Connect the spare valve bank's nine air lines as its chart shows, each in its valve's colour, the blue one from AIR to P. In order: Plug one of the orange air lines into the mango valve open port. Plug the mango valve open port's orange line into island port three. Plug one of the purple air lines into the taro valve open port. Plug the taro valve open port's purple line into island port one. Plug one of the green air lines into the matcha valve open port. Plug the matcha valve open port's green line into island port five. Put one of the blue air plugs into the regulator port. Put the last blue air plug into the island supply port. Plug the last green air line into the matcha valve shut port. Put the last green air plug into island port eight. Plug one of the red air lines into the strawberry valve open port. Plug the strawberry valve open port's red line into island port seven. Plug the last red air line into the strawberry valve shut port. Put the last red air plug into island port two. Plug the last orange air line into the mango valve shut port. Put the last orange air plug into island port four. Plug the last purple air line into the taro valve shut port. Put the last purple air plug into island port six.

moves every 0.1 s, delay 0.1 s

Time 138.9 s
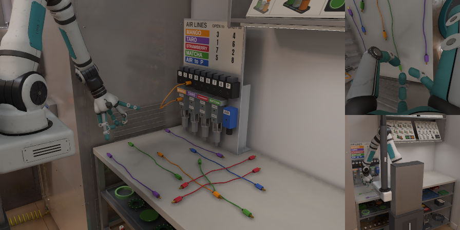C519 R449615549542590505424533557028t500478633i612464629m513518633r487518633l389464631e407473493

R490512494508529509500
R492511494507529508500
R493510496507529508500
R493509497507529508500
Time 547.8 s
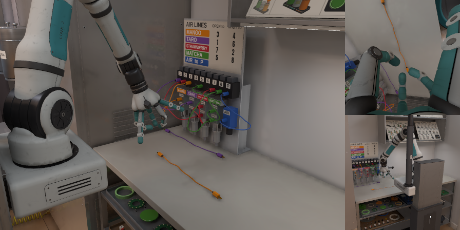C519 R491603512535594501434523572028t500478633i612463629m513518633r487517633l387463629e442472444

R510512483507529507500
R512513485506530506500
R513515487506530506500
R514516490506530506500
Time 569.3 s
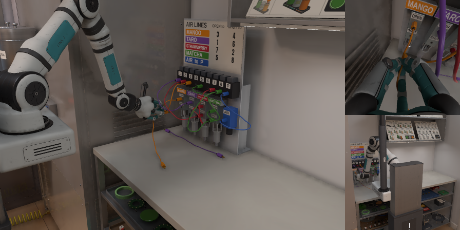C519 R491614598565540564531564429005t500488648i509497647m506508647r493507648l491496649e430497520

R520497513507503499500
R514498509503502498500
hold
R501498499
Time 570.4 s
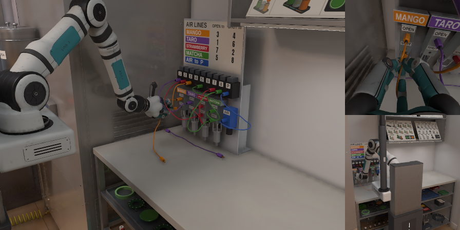C519 R500613604570531565528571436005t500488648i509497647m505508647r493507648l491496649e434503523

hold
hold
R502500499503497498500
R504502500504494495500
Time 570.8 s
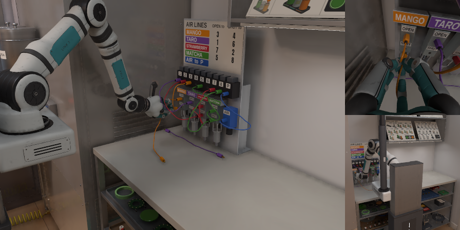C519 R501613605569530565529571436005t500488648i509497647m505508647r493507648l491496649e434503523

R505504501504493494500
R505502501505494494500
R504501501503496496500
R504499501
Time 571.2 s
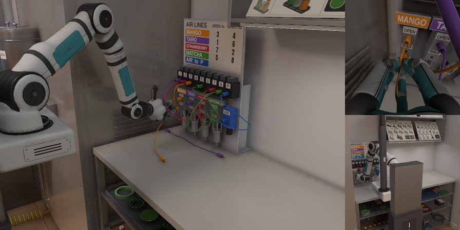C519 R503614606565520573541572444005t500488648i509497647m505508647r493507648l491496649e439509524

R504498501
R504499501
R504499502
R505499502
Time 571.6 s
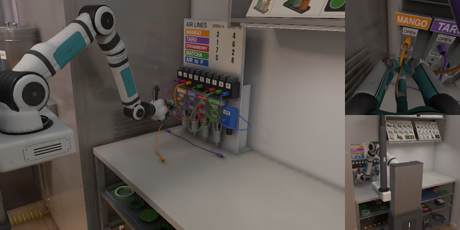C519 R505614607565520573541572444005t500488648i509497647m505508647r493507648l491496649e440510524

hold
R502498500
hold
hold
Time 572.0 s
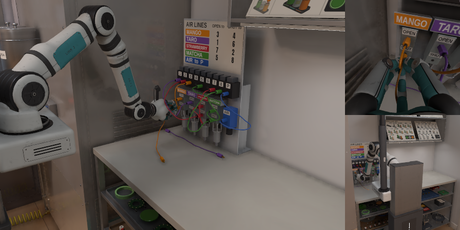C519 R505614607565520573541572444005t500488648i509497646m505508647r493507648l491496649e440510524

hold
R504498502
R507498504500499500500
R508498504
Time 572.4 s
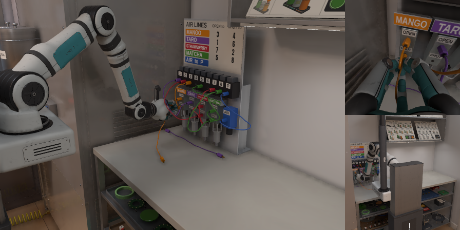C519 R506614608565520574541572444004t500488648i508497646m505507646r493506648l491496649e440510524

R508498504500499501500i493503496
R510498506i490504494
R512498508i487506493
hold
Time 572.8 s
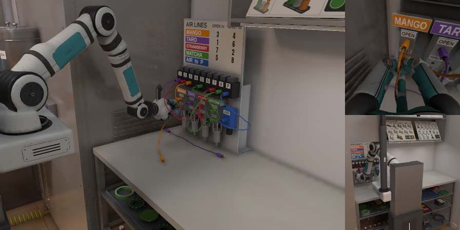C519 R508614609564521574541572445005t500488648i508497646m505508646r492506648l490496650e442510524

Ri487507492
Ri485508490
Rt500505497i485509489
hold
R504500501
R501500499t500503499i495503496m499494497
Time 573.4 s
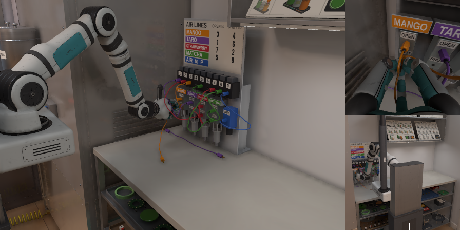C519 R508614609564520575542572445004t500489648i507497646m503508646r491507648l489495650e442511524

R498500497i492504494m499493497
R496500495t500504498i489505492m499495497
R496499495t500507497i485507489m498495497r506494496l512505493
Rt500509495m497494496r505494496
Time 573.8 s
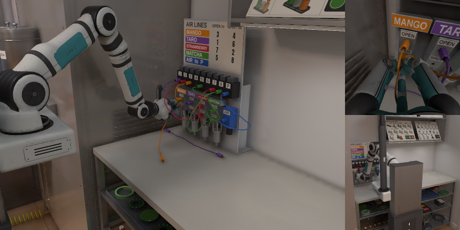C519 R508614609564520574541572445003t500490648i508497646m504507646r493506648l491495650e441510524

Rt500511494m497495498l512504494
Rt500502499i497501499m499496498
Rt500492499i508497501m506506501r497508501l496498500
Rt500489499m507505501l492498501
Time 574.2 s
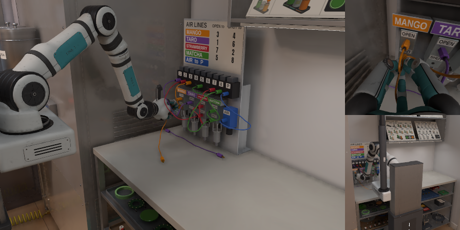C519 R507614608564520574541572445004t500490648i508498646m504509647r492506648l491495650e441510524

Rt500489499i508497501m507506501r497508501l492499501
Rt500487499i508497500m506506500r496507500l492499501
Rt500484500i508497500m505507500r495507500l492498500
Rt500486501i508497500m505507500r495507500l492498500
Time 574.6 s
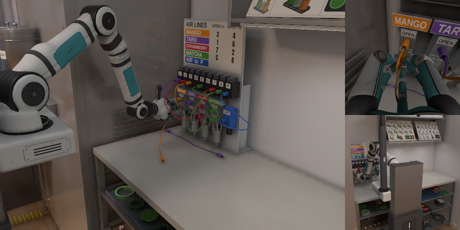C519 R507614608564521574541572445027t500475646i517495645m512516647r489516648l482494650e441510524

Ri509497500m505507499r495507499l492498500
Rt500497500i510497501m505507499r495507499l492498499
Ri511496501m506508500r495507499l492498499
Ri509497501r495507499l492497499
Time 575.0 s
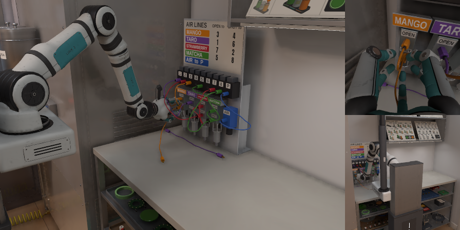C519 R507614608564521574541572445048t500464647i527491646m518524646r483524647l473491649e441510524

Rl492497498
Rl495498498
Rm501501500l498499498
R499498498
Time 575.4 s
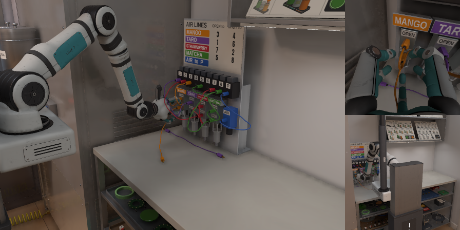C519 R507614608564521574541572445056t500464647i534489646m521529647r479529646l465489647e441510524

R495497494
R491496489
R489495486
R488495485
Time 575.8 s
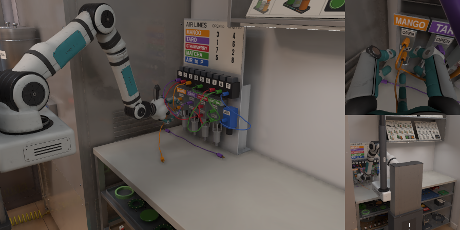C519 R504613605564521574541572444057t500464647i534489646m522529647r479530646l465488647e440508523

R481497482
R473498479
R469499477
R469499476
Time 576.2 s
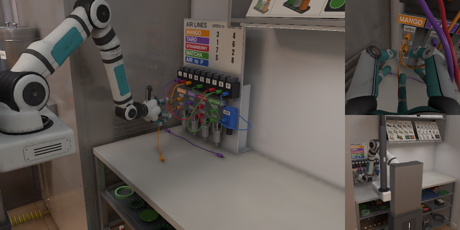C519 R495612597564521574541572444057t500464647i534489646m522530647r479530646l465488647e437504522

R469499476
R470499478
R474499481
R481499485
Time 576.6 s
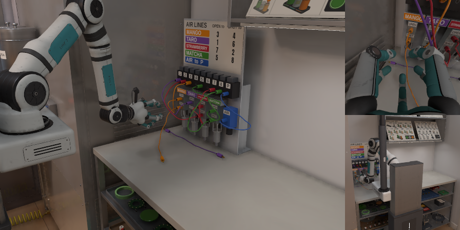C519 R480612587564521574541572444057t500464647i534489646m522530647r479530646l465488647e431500522

R490499491
hold
hold
hold
R500500494494498497500t500494498i533489504m503505498r497505498l468490504
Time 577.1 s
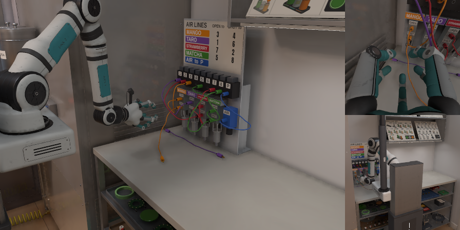C519 R478612585564521574541572445057t500464647i534489646m522529647r479530646l465488647e430499522

R500501488487497494500t500498494i579475483m501502494r499502494l422475483
R501502481481496490500t500503490m499498490r501498490
R502503477476494487500t500508489m496494489r504494489l456486478
R502504475474493486500t500509492m495493492r505493492
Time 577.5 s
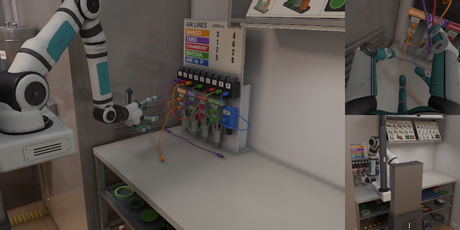C519 R478613580563528573550557435059t500463640i599468640m522530641r478530640l401468640e430496519

R501504475473492487500t500508496i504498496m494492496r506492496
R501504475473490487500m494492499r506492499
R502504475474489487500t500503500m496495500r503495500
R502505475474489488500t500503500m498497500r502497500
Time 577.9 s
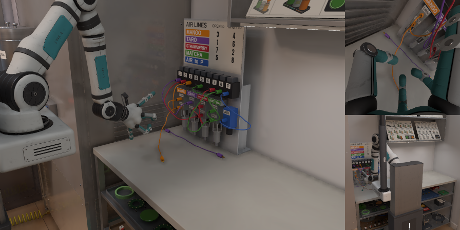C519 R479616570561543566567516427037t500473633i613463629m515521633r485521633l387463629e430489511

R502505475474488489500t500504500
R502504475475487489500t500497501m499499499r501499499
R502504476475485489500t500502500r501499500
R502504479475484490500
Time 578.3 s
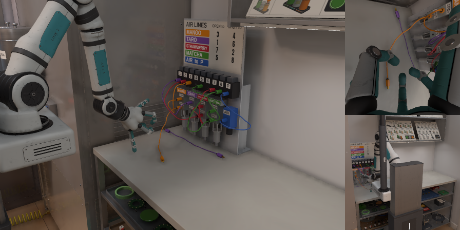C519 R480619559559556558578477442031t500475633i613463629m513518633r487518633l387463629e429484504

R503503482476483490500
R503503485477482490500
R504503487478481491500
R504503490479480491500
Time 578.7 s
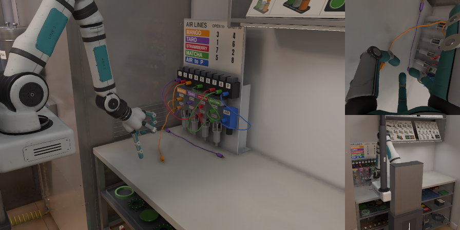C519 R481621551555567550583449478028t500477633i613463629m513518632r487518633l387463629e429481499

R504503490479479491500
R503503491479478492500
R503502492480477492500
R504502494481477492500
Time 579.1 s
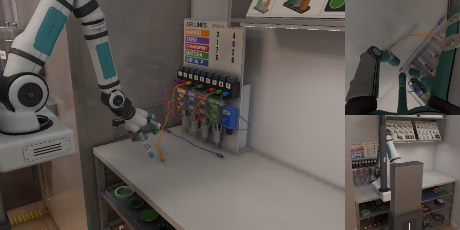C519 R482623547549575544575438523028t500478633i613463629m513518632r487518633l387463629e429480496

R505502494482477493500
R504502495483476493500
R504502495483475493500
R504503496483475493500
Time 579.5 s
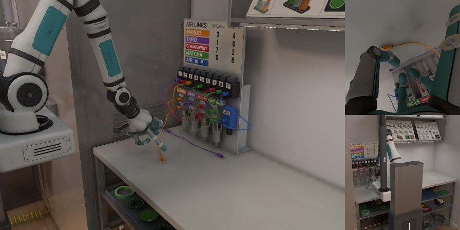C519 R484625545544581539552442563028t500478633i613463629m513518632r487518633l387463629e430479494

R504502497484474493500
R504502497484474494500
R504502496485474494500
R504502497486473495500
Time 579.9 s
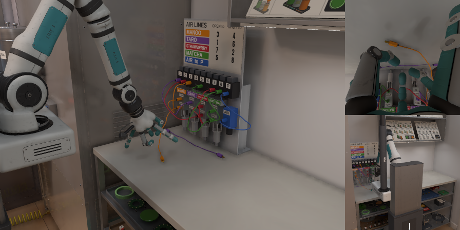C519 R486627544538586533516458590028t500478633i613463629m513518632r487518633l387463629e431480493

R504502498485473496500
R505502499485474498500
R504502499485474500500
R504501498487478502500
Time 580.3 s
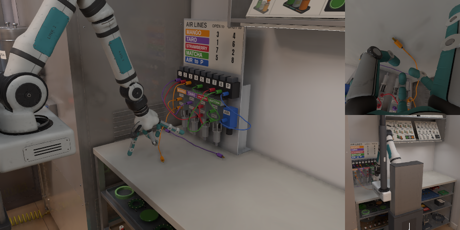C519 R487628543530591528476480595028t500478633i613463629m513518632r487518633l387463629e433481494

R504500498489482504500
R503500498489482504500
R503501499490478503500
R504502499491473502500
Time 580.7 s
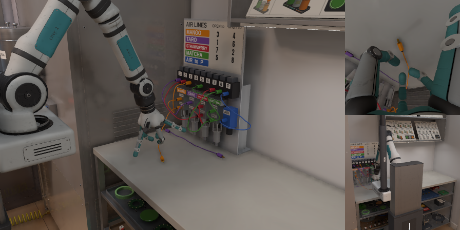C519 R489629543519597518447495585028t500478633i613463629m513518632r487518633l387463629e436483495

R505502499491471501500
R505502499492470501500
R504502499493470501500
R504502498493470502500
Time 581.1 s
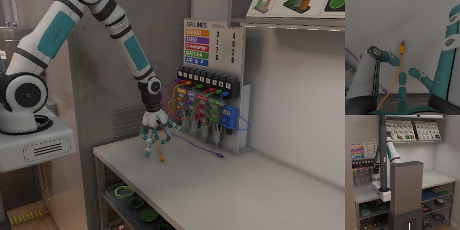C519 R490630543511599511417503555028t500478633i613463629m513518632r487518633l387463629e439485497

R504502498494470502500
R504502499495470502500
R504502499495473502500
R503501498496476502500
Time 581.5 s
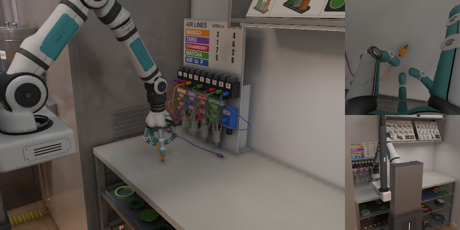C519 R492632543504600505401504512028t500478633i613463629m513518632r487518633l387463629e442488499

R502501498497481503500
R502500499498487502500
R501500499499494501500
R500500499500498500500
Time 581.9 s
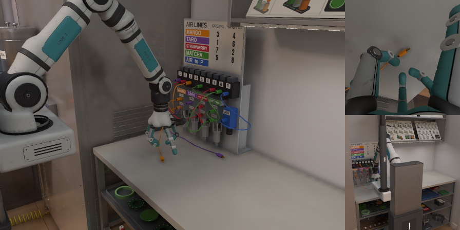C519 R493632542500600500402500482028t500478633i613463629m513518632r487518633l387463629e444491501

hold
hold
R500514498500501500500
R500529498
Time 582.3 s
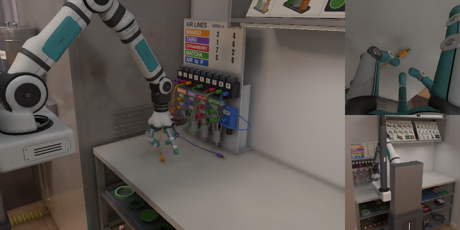C519 R493633542500600500402500480028t500478633i613463629m513518632r487518633l387463629e444491501

R500535499500502500500
R500532499
R500523499
R500512499
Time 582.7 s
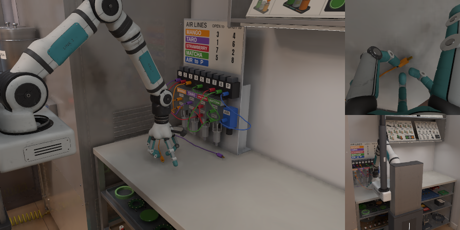C519 R493647542500600499402499483028t500478633i613463629m513518632r487518633l387463629e450499506

R499504498
hold
R500499499
hold
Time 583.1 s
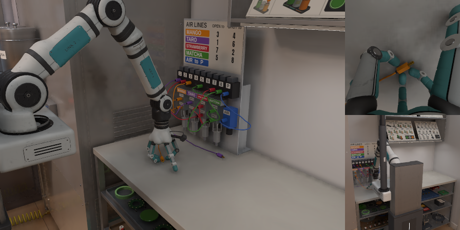C519 R493650542500600499402500483028t500478633i613463629m513518632r487518633l387463629e452501507

Rt500502500m499499500r501498500
Rt500505500m497496500r503496500
Rr503496500
Rt500505500m497496500r503496500
Rt500505500m497496500r503495500
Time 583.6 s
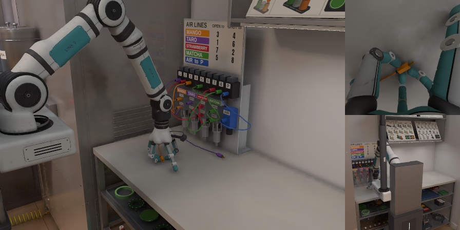C519 R493650542500600499402500482020t500482633i613463629m510515633r490514633l387463629e452501507

Rt500505500m497496500r503495500
Rt500503498i499500501m498497498r502497497
Rt500510491i495502504m494492492r506491491l503501502
Rt500517484i494502505m491487486r510486485l506502505
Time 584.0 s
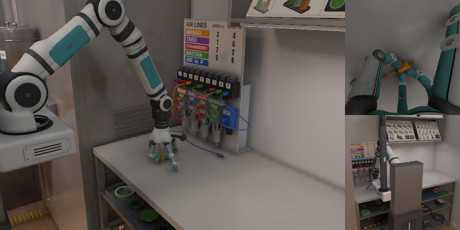C519 R493650542500600499402500482014t500485634i613463629m509513633r491512634l387463629e451501507

Rt500518484i494502505m492486487r509486486l506502505
Rt500517486i494502505r508485487l506502505
R500495499i494502505m492485487r508484486l506502505
R498492499500501500500i494502504l506502505
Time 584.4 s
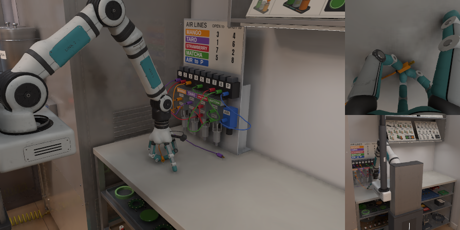C519 R493650542500600499402500482011t500487631i606466635m507512631r494512632l393465634e452501507

R491491503500505500500t500517485i494502504l506502504
R484492508500510500500i494502504m492484486l506502504
R481493511500512500500i493502504r508483485l506502503
R480494511500512500500i493502504l506502503
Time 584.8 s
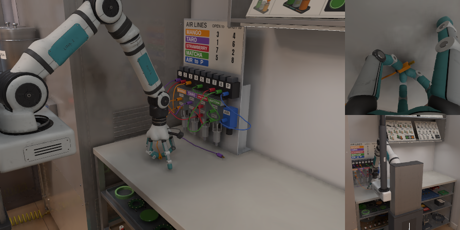C519 R490647544500600499400500490011t500487631i598468640m506512632r494512632l401468640e448499507

R480493511501512500500i494502503m493484486l506502503
R481492510501512500500i495502502l506502503
R480493509500512501500
R481494509500511501500
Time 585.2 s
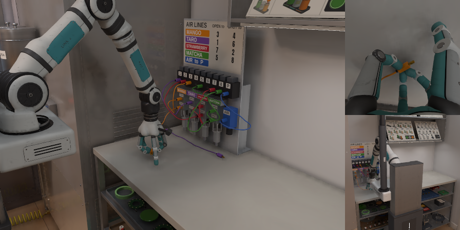C519 R481644550500600500400500509011t500487631i591470644m507512632r494512632l408470644e443496509

R489496506500507500500
hold
hold
R500499498
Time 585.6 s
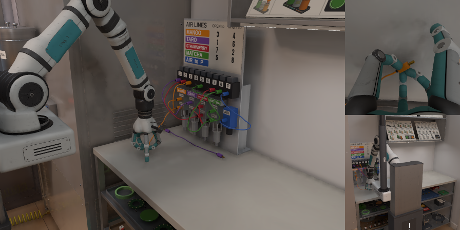C519 R476643553500600499402500520011t500487631i589471645m507512632r494512632l410471645e440495510

Rm493483485r507482484
hold
Ri493502502l505501501
Ri481506506l519506507
Ri481506506l519506506
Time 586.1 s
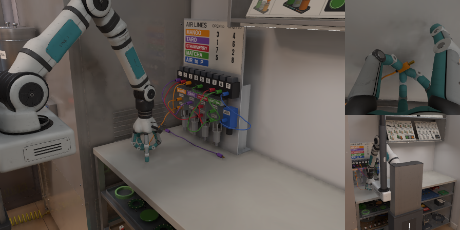C519 R476643552500600500402500519011t500487631i587472645m507512632r494511632l412471645e440495510

Ri481506504l519506505
Ri483506502l519506503
Ri486504501l519506502
Ri489504500l519506501
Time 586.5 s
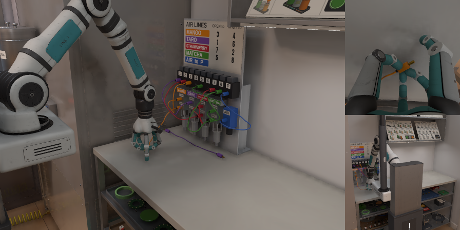C519 R476643552500600500402500519011t500487631i564479651m507512632r494511632l435479652e440495510

Rt500516486i492503499l519506499
Rt500514488i494502498l519506498
Ri494502498l517506497
hold
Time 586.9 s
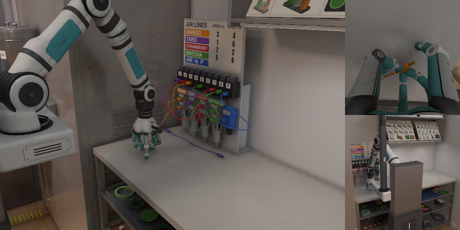C519 R476643552500600500402500519009t500490629i552483650m506512633r494512633l459486652e440495510

hold
Ri494502497r495506499l513504497
Rr494507501l510503500
Rr489511508l509503499
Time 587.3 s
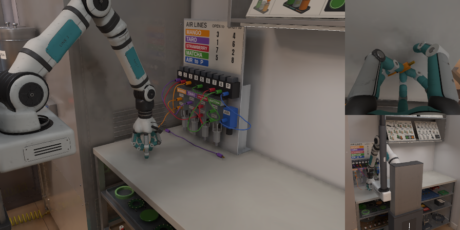C519 R476643552500600500402500519009t500491628i547485649m506512633r493513633l472491650e440495510

Rr488511507l510503498
Rm493481483r495505505l510503497
Rt500511491r500502503
Rr503499502
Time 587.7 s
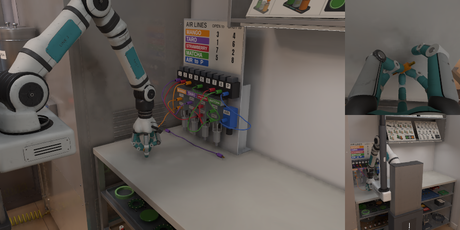C519 R476643552500600500402500519020t500492628i542486646m507513633r481524639l484495648e440495510

hold
hold
Rr504493502l503501499
Rl505502498
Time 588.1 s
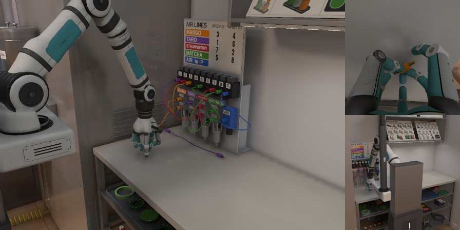C519 R476643552500600500402500519018t500492628i542486646m507513633r484523642l487496647e440495510

Rr504493501l507503498
Rr505493501l507503497
Rr505493500l508503496
Rr503496501
